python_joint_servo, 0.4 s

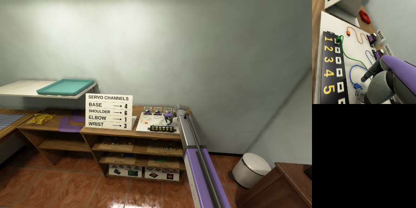R joints -17 94 192 21 -65 -46, 751 286 50, 6 -7 -100, 54 84 -3, 5, tips 15 31 122, 15 64 123, 6 36 87, -9 31 78, -18 32 70. Torso joints 555. Base. Camera 42 196 705, 81 23 -55, 27 -96 0
arm.servo_j([-0.298, 1.645, 0.192, 0.364, -1.129, -0.806])
arm.gripper.move(0.005)
arm.move_thumb(0.015, 0.031, 0.122)
arm.move_index(0.015, 0.064, 0.123)
arm.move_middle(0.006, 0.036, 0.087)
arm.move_ring(-0.009, 0.031, 0.078)
arm.move_little(-0.018, 0.032, 0.070)
torso.move(0.555)
base.move(0.000, 0.000, 0.000)

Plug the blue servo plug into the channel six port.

arm.servo_j([-0.298, 1.621, 0.194, 0.377, -1.116, -0.819])
arm.move_index(0.015, 0.065, 0.123)
arm.move_ring(-0.009, 0.031, 0.077)
arm.move_little(-0.018, 0.032, 0.071)
